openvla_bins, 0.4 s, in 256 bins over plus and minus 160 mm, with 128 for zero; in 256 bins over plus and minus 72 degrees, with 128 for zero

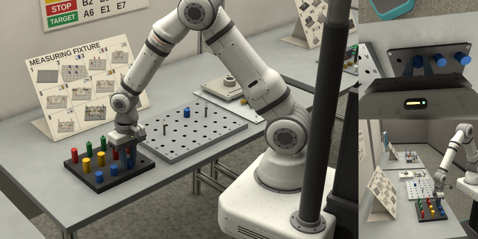R -160 137 1647, 1 88 48, -76 32 -57, 23. Camera 949, 0 -88 -48

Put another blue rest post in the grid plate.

128 114 121 128 128 128 0
